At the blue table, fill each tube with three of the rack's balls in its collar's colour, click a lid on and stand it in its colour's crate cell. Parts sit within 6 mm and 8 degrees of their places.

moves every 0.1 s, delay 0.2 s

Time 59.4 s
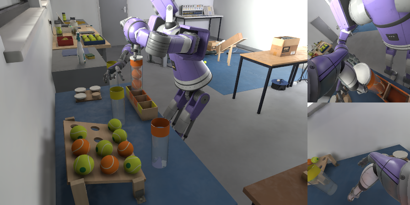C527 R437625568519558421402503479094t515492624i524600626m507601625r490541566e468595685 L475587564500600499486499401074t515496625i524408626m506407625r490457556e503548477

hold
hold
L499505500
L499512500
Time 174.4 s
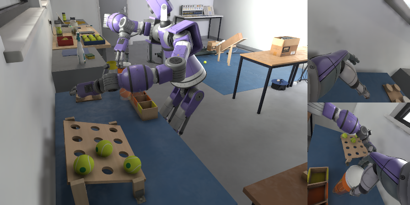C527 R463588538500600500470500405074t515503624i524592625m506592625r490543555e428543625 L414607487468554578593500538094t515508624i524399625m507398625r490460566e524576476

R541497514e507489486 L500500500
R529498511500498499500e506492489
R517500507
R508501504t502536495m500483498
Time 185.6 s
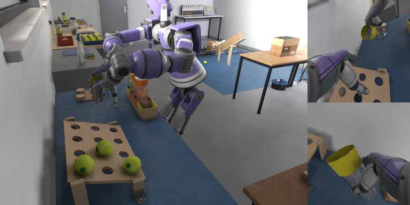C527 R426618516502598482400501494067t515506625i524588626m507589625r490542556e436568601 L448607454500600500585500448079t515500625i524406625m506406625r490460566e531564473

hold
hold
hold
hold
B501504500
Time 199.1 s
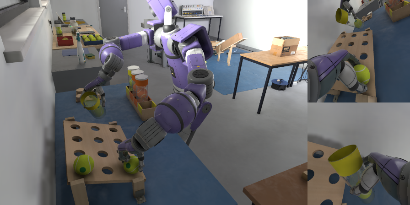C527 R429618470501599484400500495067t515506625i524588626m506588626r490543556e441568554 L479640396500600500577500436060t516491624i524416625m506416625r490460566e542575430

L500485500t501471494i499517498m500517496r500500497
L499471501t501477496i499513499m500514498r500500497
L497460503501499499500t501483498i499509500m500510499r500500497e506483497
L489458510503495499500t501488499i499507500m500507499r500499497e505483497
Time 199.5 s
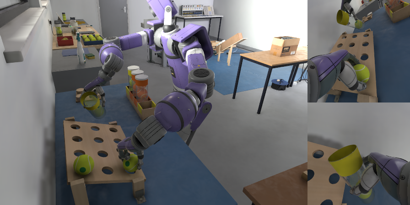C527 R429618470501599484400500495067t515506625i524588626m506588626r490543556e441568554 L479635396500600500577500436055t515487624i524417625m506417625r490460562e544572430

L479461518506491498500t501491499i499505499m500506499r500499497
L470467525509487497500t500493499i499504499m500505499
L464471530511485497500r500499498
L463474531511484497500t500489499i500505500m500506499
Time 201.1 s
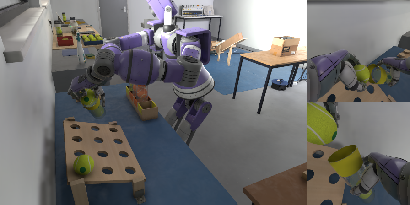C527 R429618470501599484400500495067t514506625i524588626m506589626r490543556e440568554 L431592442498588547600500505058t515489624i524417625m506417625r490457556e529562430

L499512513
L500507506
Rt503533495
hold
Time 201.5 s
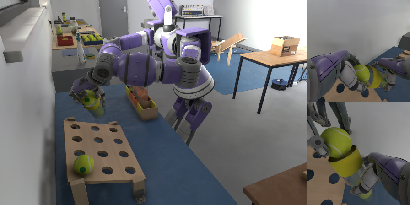C527 R429618470501599484400500495067t514506625i524588626m506589626r490543556e441568554 L430598449497588547600500505058t515489624i524417625m506417625r490457556e529564430

hold
Lt500492500i500504500m500504500
Lt499500500i500501500m500501500
Lt500501500i500499500m500499500
Lt500501500i500498500m500498500
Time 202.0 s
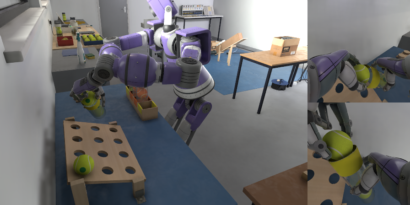C527 R429618470501599484400500495067t515506625i524588626m506588626r490543556e441568554 L430598449497588547600500505058t515490624i524417625m506416626r490457556e529564430

Lt501501500i500497500m500498500
Lt501502500i500497500m500497500
Lt500508500i500492500m500492500r500501504
Lm500493500r500501505
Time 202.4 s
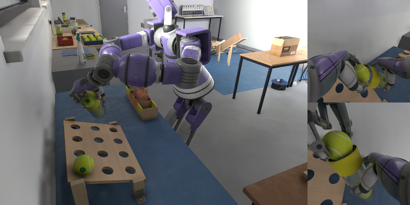C527 R429618470501599484400500495067t515506625i524588626m506588626r490543556e441568554 L430598449497588547600500505063t515492624i524414626m506414626r490457556e529564430

Lr500501505
Lr500501505
L500498498r500501505
L501494494r500501504
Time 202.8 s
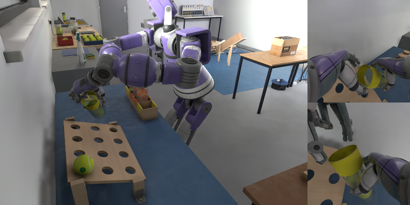C527 R429618470501599484400500495067t514506625i524588626m506588626r490543556e441568554 L430598449497588547600500505078t515500624i524407626m506407626r490458561e529564430

L502488484499499499500
L503484472498497499500
L505487460495494498500
L508496453491491497500
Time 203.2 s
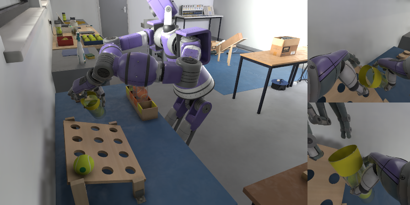C527 R429618470501599484400500495067t514506625i524588626m506588626r490543556e441568554 L430594444498589546600500506079t515500624i524407626m506407626r490460566e529562430

L510504449489488496500
L510507449488488496500e504493499
L510507447487487496500e502492499
L509507447487487497500
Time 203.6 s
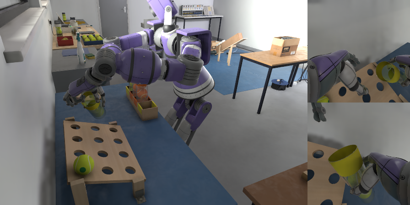C527 R429618470501599484400500495067t514506625i524588626m506588626r490543556e441568554 L433593424496594534598497520079t515500624i524407626m506407626r490460566e530560430

L509507448488488497500
L510508447488487496500
L509508451488488496500
L508507454488489496500
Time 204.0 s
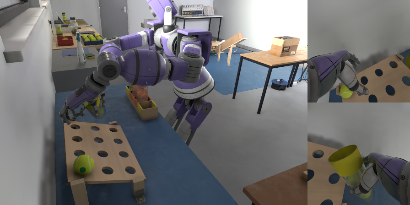C527 R429618470501599484400500495067t514506625i524588626m506588626r490543556e440568554 L437597401496598517592497538079t515500624i524407626m506407626r490460566e529558430

L506506464491491497500
L503504475494494499500
L501503487496497499500
L501501495
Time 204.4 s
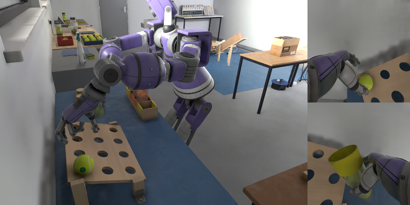C527 R429618470501599484400500495067t514506625i524588626m506588626r490543556e440568554 L441599382500600503586499552079t515500624i524407626m506407626r490460566e525559431

L500500499
hold
hold
L500504500
L500510500
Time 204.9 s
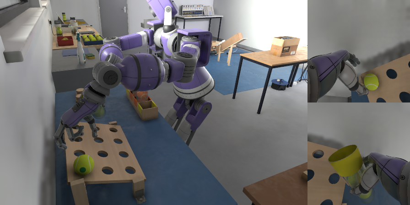C527 R429618470501599484400500495067t514506625i524588626m506588626r490543556e440568554 L441600380500600500585500553079t515500624i524407626m506407626r490460566e524559431

L500521500e502505500
L500529500e502508500
Rt504534495i498482499 L500534499e500511500
L500535499
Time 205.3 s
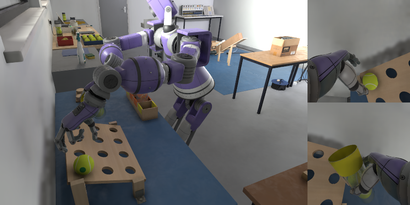C527 R429618470501599484400500495067t514506625i524588626m506588626r490543556e441568554 L441606380500600500585500553079t515500624i524407626m506407626r490460566e525561431

L500531500
L500527500
L500520500
L500514500
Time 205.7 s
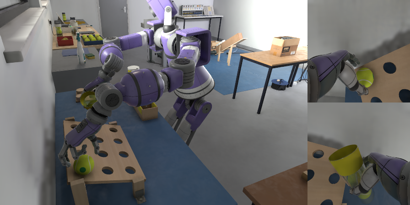C527 R429618470501599484400500495067t516506625i523588626m506588626r490543556e440568554 L441620380500600500585500553079t515500624i524407626m506407626r490460566e524566431

Rt501534495 L500506500
hold
hold
Lt500494500i500505500m500505500
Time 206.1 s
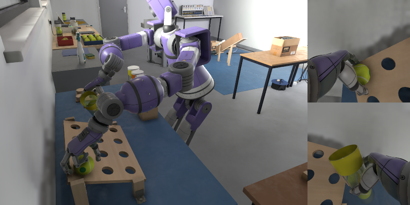C527 R429618470501599484400500495067t516506625i523588626m506588626r490543556e440568554 L441625380500600500585500553079t515500624i524407626m506407626r490460566e524568432

Lt500489500i500511500m500511500
L500500500t500495500i499500500m500503500
Rt500534495 Lt500491500i499504500m500504499r500500499
Lt501480498i499509499m500509498r500500497
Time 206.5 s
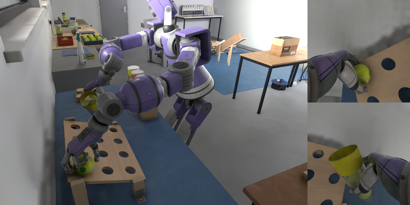C527 R429618470501599484400500495067t516506625i523588626m506588626r490543556e440568554 L441625380500600500585500553064t515493624i524413626m506414626r490460566e524568432

Lt502468495i499518499m500516497
Lt502468494i499516499m500515497r500500497
Lt502467493i499519498m500518497r500500497
L500496500t502470494i499517498m500516497
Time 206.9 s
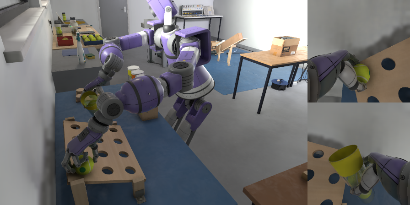C527 R429618470501599484400500495067t514506625i523588626m506588626r490543556e440568554 L441625380500600500585500553057t515488624i523416626m506416625r490460563e524568432

L500490500t502475496i499514499m500513498r500500497
L500477501t501481497i499510499m499509498
L500464503t501487498i499507499m499507499r500499497
L498458512502502501500t500490499i500505499m500505499
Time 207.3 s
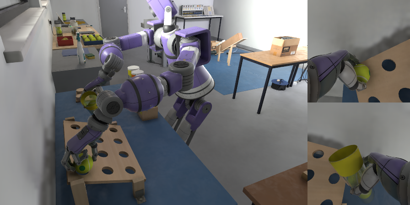C527 R429618470501599484400500495067t514506625i523588626m506588626r490543556e440568554 L441620380500600500585500553056t515488624i524417625m507417625r490459559e524566431

L495460526506506502500t500493500i500504500m500504500r500499498
L494468539510510503500t500493500i500503500m500503500r500499499e511488498
L492477547512512503500t501490499i499504500m500504499
L491482550512513504500t501484499i499507500m500507499
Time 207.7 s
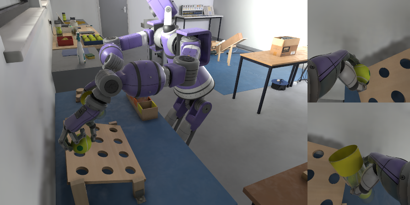C527 R429618470501599484400500495067t514506625i523588626m506588626r490543556e440568554 L439604390498600508589499546059t515490624i524416625m506416625r490458556e528560430

L490484552512513504500t501478497i499511499m500510498
L491484552513513504500t501478497r500499500
L491484552513513504500m500511498
L491484552513513503500t501480498m500510499e497499501
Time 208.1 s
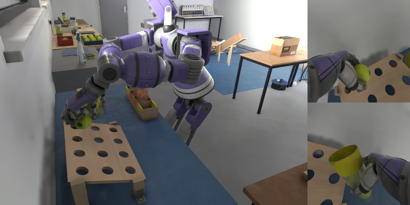C527 R429618470501599484400500495067t514506625i523588626m506588626r490543556e441568554 L435596412495597525596498528057t515489624i524416625m506417625r490457556e531560430

L490486551513513503500t501482498i499509500m500509499e493498501
L491490548512511503500t501484498i499508500m500508499
L494500541509508503500t501486499i500507500m500507499
L496507534506505502500t501487499r500500499
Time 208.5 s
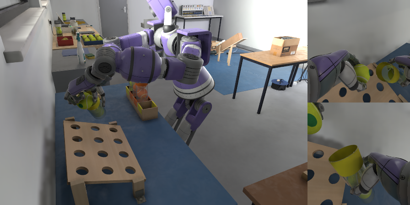C527 R429618470501599484400500495067t514506625i523588626m506588626r490543556e440568554 L432590434497591542599499511057t515489624i523417625m506417625r490457556e529560430

L497514527m500506499
L497516522501501500500
L499515516t501485499m500507499
L499510510
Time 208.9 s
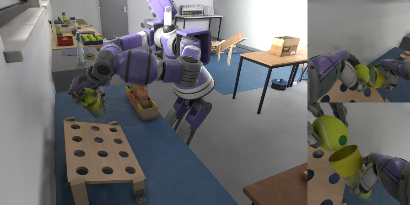C527 R429618470501599484400500495067t514506625i523588626m506588626r490543556e440568554 L430595447497588547600500506058t515489624i524417625m506417625r490457555e529563430

L500504504t501483498i499508499
Lm500508499
Lt502482498i499509500
Lt502483498
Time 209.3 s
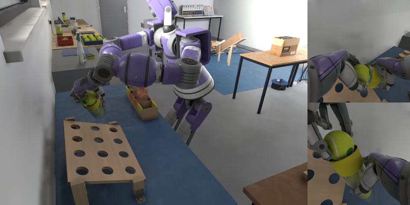C527 R429618470501599484400500495067t514506625i523588626m506588626r490543556e440568554 L430598449497588547600500506057t515489624i524417625m506417625r490457555e529564430

Lt501492499i499504500m500504499
Lt499500500i500500499m500501500
Lt499501500i500499499m500499500
Lt500501500i500498500m500498500
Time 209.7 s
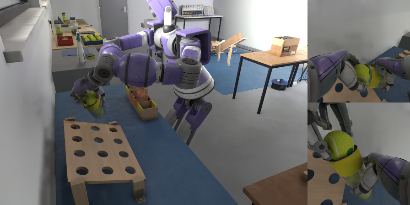C527 R429618470501599484400500495067t514506625i523588626m506588626r490543556e440568554 L430598449498588547600500506059t516490624i524416625m506416625r490457555e529564430

Lt500501500i500498500m500498500
Lt500502500i500497500m500497500
Lt500508500i500493500m500491500r500502504
Lt500508500m500493500r500503506
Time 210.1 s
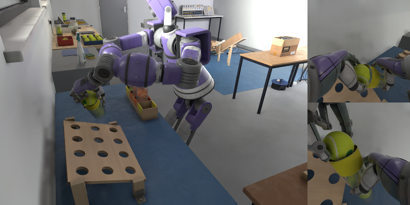C527 R429618470501599484400500495067t514506625i523588626m506588626r490543556e440568554 L430598449498588547600500506064t515492624i524413625m506414625r490457555e529564430

Lr500502508
Lt500502500
R498499503 L500497498r500500504
R495497508 L500493493
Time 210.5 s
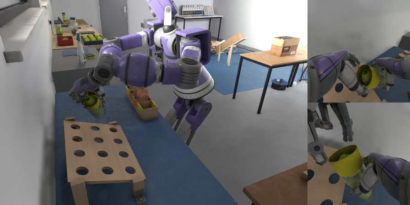C527 R429618470501599484400500495067t514506625i523588626m506588626r490543556e440568554 L430598449498588547600500506078t515500624i524407625m506407625r490460563e529564430

R489494518 L496491493499502501500r500500502
R481492530 L488492497498506502500
R475490540e481493540 L479500509497510502500t500505500i500494500m500494500
R472488544e482491545 L472514525496513503500t500506500i500493500m500493500
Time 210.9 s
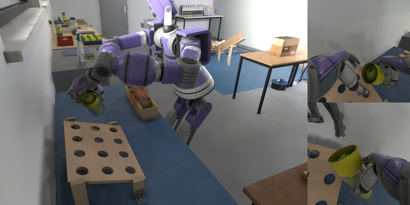C527 R424616478501599484400500495067t514506625i523588626m506588626r490543556e436568562 L428595447498589546600501502078t515500624i524407625m506407625r490460566e526563431

R470487546e484492548 L469523536495514503500t500505500
R470488548e487493550 L469527540495515503500
R470487548e491493549 L472524542495515504500
R470487548e495493548 L476523546495516504500
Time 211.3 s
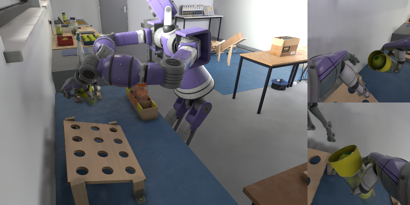C527 R412611497501599484400500495067t514506625i523588626m506588626r490543556e429564582 L416603460504592540598505481091t515507624i524400625m507400625r490460566e511567436

R471488547e498493547 L481522550494516504500
R471487547e501493546 L486519552494516505500
R470487548e504494545 L492517554495516504500
R470487548e507495544 L497514555495516504500
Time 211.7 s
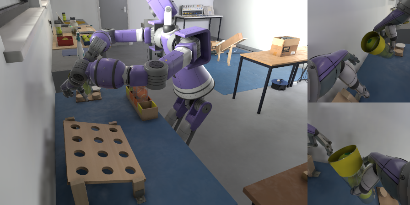C527 R400606517501599484400500495067t514506625i523588626m506588626r490543556e428562602 L407612480506595531590508458092t515507624i524400625m507400625r490460566e499571444

R471488547e508495538 L500511554495515504500
R470488547e510495537 L502511556495515504500
R471488546e511496534 L503511555495515503500
R471487546t503534495e512496531 L502510555496515503500
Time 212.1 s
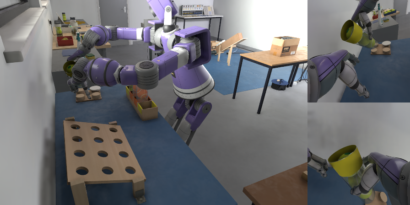C527 R387601538501599484400501495067t514506625i523588626m506588626r490543556e432560620 L407618503507597522578508438092t515507624i524400625m507400625r490460566e490573451

R471489547e512497528 L503512555496515503500
R470487547e512496525 L503511556496515504500
R471488546 L503512556495515504500
R473488542 L503510555495515504500e479500534
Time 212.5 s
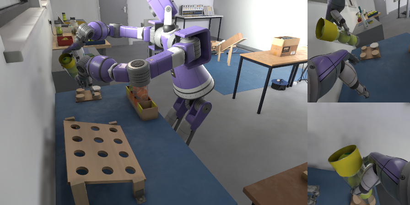C527 R374596558502599484400501495067t514506625i523588626m506588626r490543556e437558632 L408622527507599514561507421092t515507624i524400625m507400625r490460566e481575462

R479491534 L503511555495515504500e479500538
R486493523 L503511556496515504500e480503542
R493496512 L503511553496514503500e483503543
R497498505 L503510548496513503500
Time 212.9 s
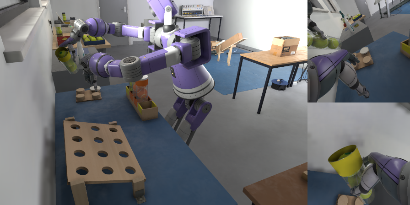C527 R365592572502599484400501495067t514506625i523588626m506588626r490543556e440557637 L409627551504600506542504409092t515507624i524400625m507400625r490460566e473576479

L502507540496511503500
L502505527498507502500
L501503514499504502500
hold
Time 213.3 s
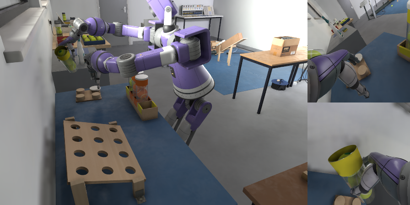C527 R364592574501599484400500495067t514506625i523588626m506588626r490543556e440557637 L410631567501600500527500404092t515507624i524400625m507400625r490460566e468577494

hold
hold
hold
B500498500
B500494500
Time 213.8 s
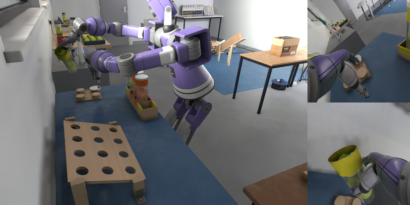C527 R364592573501599484400501495067t514506625i523588626m506588626r490543556e440557637 L410631568500600500525500403092t515507624i524400625m507400625r490460566e468577495

B500488500
B500482500
B500477500
B501472500
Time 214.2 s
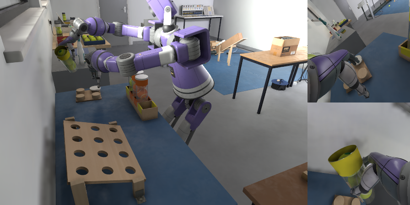C527 R363592576501599484400500495067t514506625i523588626m506588626r490543556e438557641 L409631571499600500525500403092t515507624i524400625m507400625r490460566e467577499

B501469500
B500466500
B500465500
B500464500
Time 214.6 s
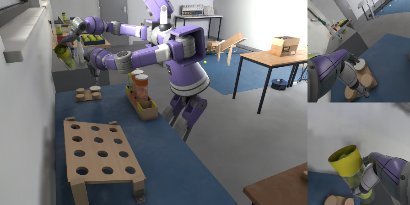C527 R358592588501599484400500495067t514506625i523588626m506588626r490543556e433557653 L404631583500600500525500403092t515507624i524400625m507400625r490460566e461577511

B501465500
B501467500
B500470500
B500475500
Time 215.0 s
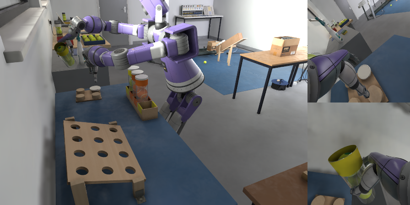C527 R352592602501599484400500495067t514506625i523588626m506588626r490543556e427557667 L398631597500600500525500403092t515507624i524400625m507400625r490460566e455577525

B500481500
B500487500
B500492500
hold
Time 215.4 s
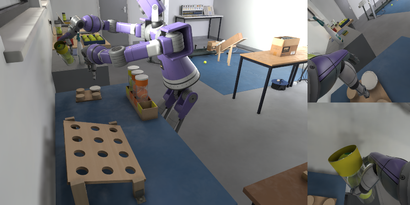C527 R348592611501599484400501495067t514506625i523588626m506588626r490543556e423558675 L394631606500600500525500403092t515507624i524400625m507400625r490460566e452577533

hold
hold
L500505500
L499511501
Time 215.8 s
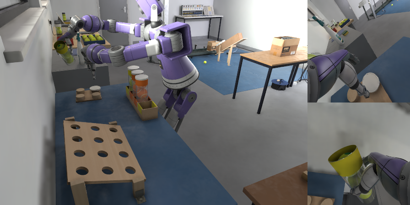C527 R348592612501599484400501495067t514506625i523588626m506588626r490543556e423558675 L394631607500600500525500403092t515507624i524400625m507400625r490460566e452577534

L499521502
L498530502
L498536501
L499535500
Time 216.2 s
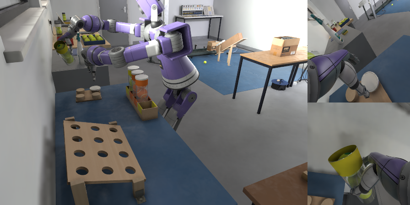C527 R348592612501599484400501495067t514506625i523588626m506588626r490543556e423557675 L393638607500600500525500403092t515507624i524400625m507400625r490460566e452582537

L500530501
L500524500
L500518500
L500513500
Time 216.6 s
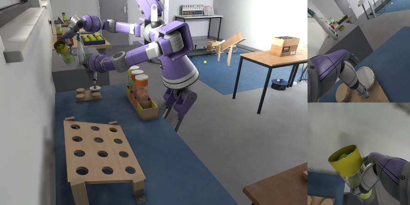C527 R348592612501599484400501495067t514506625i523588626m506588626r490543556e423557675 L393651608500600500525500403092t515507624i524400625m507400625r490460566e454589542

L500506500
L500502500
hold
Lt500498500i500504500m500502500
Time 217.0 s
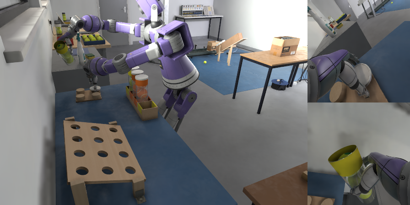C527 R348592612501599484400500495067t514506625i523588626m506588626r490543556e423557675 L393656608500600500525500403092t515507624i524400625m507400625r490460566e455591543

Lt500492500i500510500m500508500
Lt500489500i500512500m500512500
Lt500490500i500506500m500510500
Lt500501500i500502500m499500500
Lt501487501i499507501m500504500r500500499
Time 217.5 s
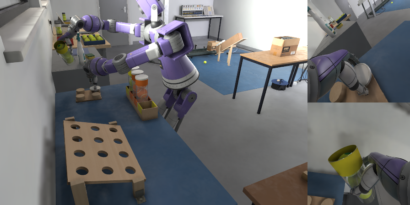C527 R348592612501599484400501495067t514506625i523588626m506588626r490543556e423557675 L393656608500600500525500403077t515501624i524409625m506408625r490460566e455591543

Lt501473500i499513501m500511499r500500497
Lt502463497i499518500m500516498
R501500499 L500499500r500500497
R504502496499500500500 L500493500i498519499m500517498r500500497
